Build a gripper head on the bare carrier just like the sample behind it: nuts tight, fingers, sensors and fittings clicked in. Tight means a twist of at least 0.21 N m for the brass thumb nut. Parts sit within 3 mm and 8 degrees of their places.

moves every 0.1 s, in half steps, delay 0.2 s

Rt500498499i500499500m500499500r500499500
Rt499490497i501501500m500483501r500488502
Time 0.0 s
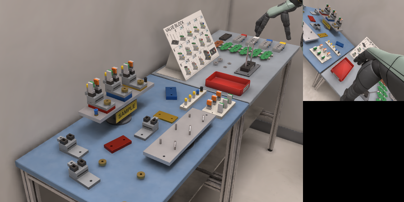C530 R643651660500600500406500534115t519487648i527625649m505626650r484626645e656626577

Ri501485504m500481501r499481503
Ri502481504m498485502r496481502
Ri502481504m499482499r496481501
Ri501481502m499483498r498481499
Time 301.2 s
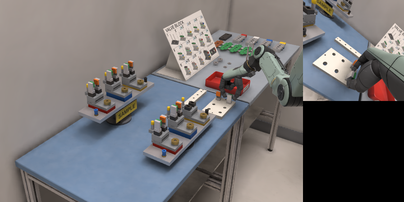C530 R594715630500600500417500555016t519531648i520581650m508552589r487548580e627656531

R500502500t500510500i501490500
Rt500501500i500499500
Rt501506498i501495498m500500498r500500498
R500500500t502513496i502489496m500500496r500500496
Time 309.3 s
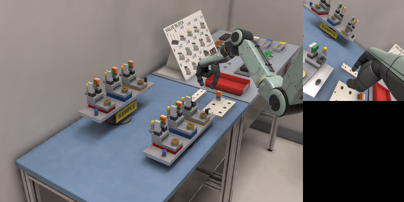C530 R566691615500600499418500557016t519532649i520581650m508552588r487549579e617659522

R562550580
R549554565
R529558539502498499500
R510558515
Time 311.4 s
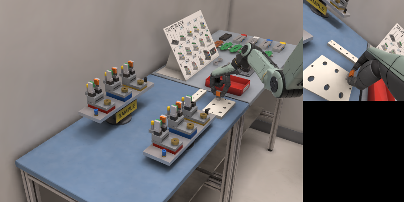C530 R583715638500600500418500558006t519539649i521575650m508553587r487548578e622652539

R474432466m500500496r500500497
R456432442m500500496r500501497
R440436419498498501500
R430444408m500500496r500501497
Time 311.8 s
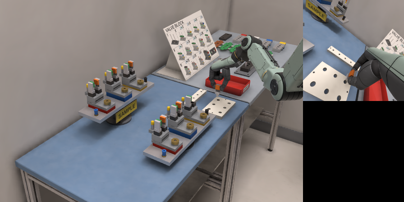C530 R580704634500600501418500558005t519539649i521574650m508553583r487548573e621654536

R428450405
R426458401498498501500m500500497r500501497
R427462403m500501497
R432470412497498499500
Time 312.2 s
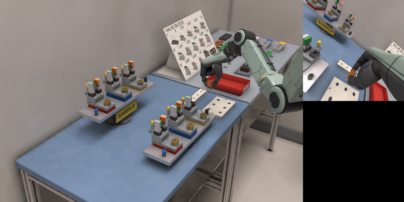C530 R566691615500600501418499557005t519539649i521574650m508553578r487550570e618659523

R438478420r500501499
R449486432498498501500
R461496446
R477508469
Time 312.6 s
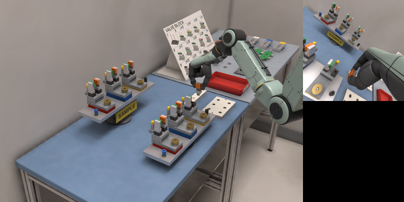C530 R551684596501600501417500556006t519539649i521574650m508554576r487551568e615662513

R489518488
R496516497
hold
hold
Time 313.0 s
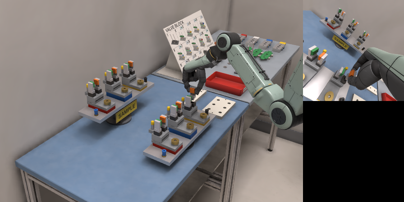C530 R545685588500600501417500556006t519539649i521574650m508554575r487551568e616663509

hold
R502500499500502500500
R503502496500506500500
R501504497500508500500
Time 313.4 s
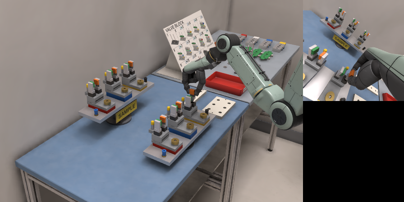C530 R545686588500600500417500556006t519539649i521574650m508554575r487551568e616663509

R500504500
R499504503
R499504503
R501504502
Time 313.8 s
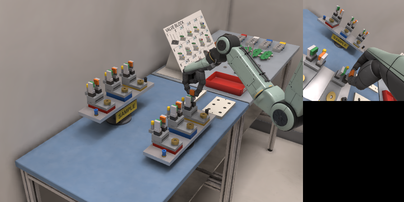C530 R546687588500600500419500559006t519539649i521574650m508554575r487551568e616663507

R500506500
R501508497t504518494
R501510497
R500510500
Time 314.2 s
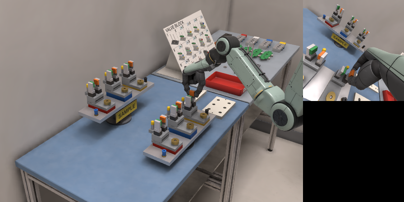C530 R545688588500600500419500559006t519539649i521574650m508554575r487551568e616663507

R500508500
R500504500
hold
hold
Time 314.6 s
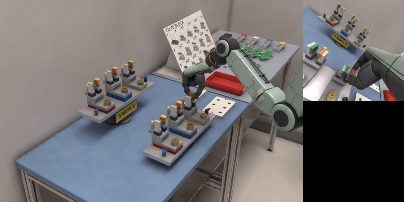C530 R546690588500600500419500559006t521539648i521574650m508554575r487551568e617663507

Rt502522492i503478492m500500501
Rt504533487i506468486
R500502500t504535485i507465484
hold
R500504500t505535485
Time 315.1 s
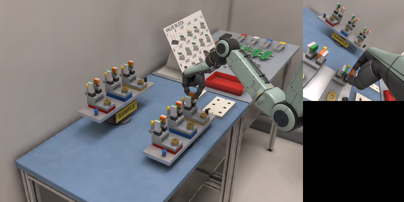C530 R546690588500600500419500559005t520540648i521574650m508554576r487551568e617663507

hold
R499504498
R499506498
R500508500
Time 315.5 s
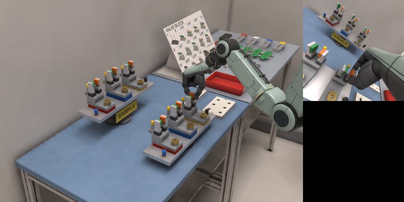C530 R546690588500600501419500559005t520540648i521574650m508554576r487551568e617663507

R500512500
R500514500
R499516498
R499518498
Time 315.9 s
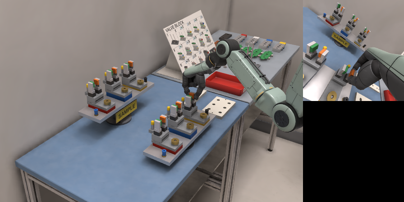C530 R546691588500600501419499559005t520540648i521574650m508554576r487551568e617663506

R500520500
R497522499t504535485i507465484m500500499
hold
hold
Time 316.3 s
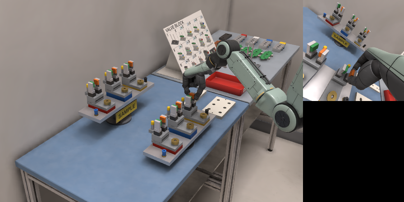C530 R546691588499600501419499559005t520540648i521574650m508554576r487551568e617664506

Rt503527490i505473489
R499518498t501510497i502491497
Rt500499500i500501500
R499516498
R498510501t500499500i499500500
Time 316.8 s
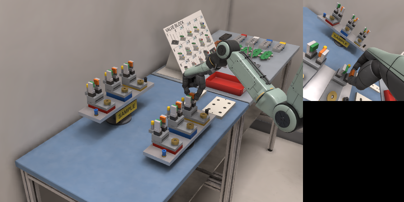C530 R546691588499600501420499559006t520539648i521574650m508554575r487551568e617664506

R500498500i499500500
R500482500t500498500i499502500
R500466500t500493500i499507500m500498503r500499503
R504450498t501489500i499510499m500499509r500498507
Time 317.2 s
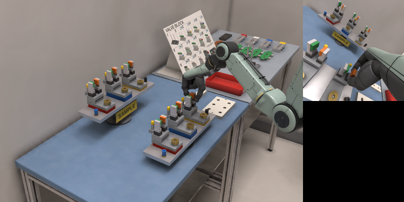C530 R545693588500600500419500559009t519537649i521576650m508554575r487551568e617664506

R508440494t500489500i499511500m500499506r500497508
R515444490t500491500i499508500m500500504r500498508
R520454487t500495500i500504500m500500506
R520470487m500500507r500500503
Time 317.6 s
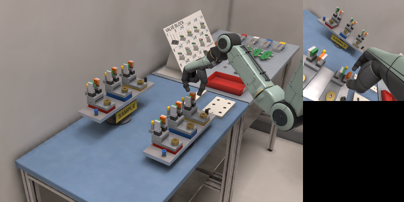C530 R546683587500600501419499559023t520527649i520586650m508552582r487549574e616663508

R515484490r500500502
R508494494
hold
hold
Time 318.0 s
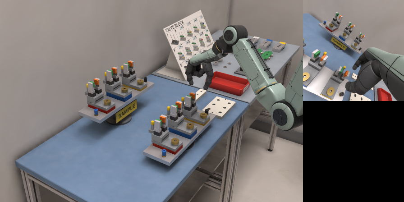C530 R550676585500600501419499559029t519523649i520590650m508552589r487548579e617663508

hold
hold
hold
hold
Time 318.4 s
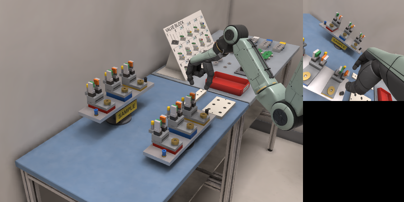C530 R551676584500600500419500559030t520522649i520590650m508552589r487548580e617663508

hold
hold
hold
hold
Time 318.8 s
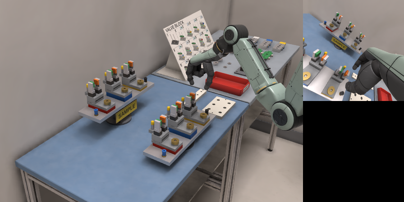C530 R551676584500600500419500559030t520522649i520590650m508552589r487548580e617663508

done
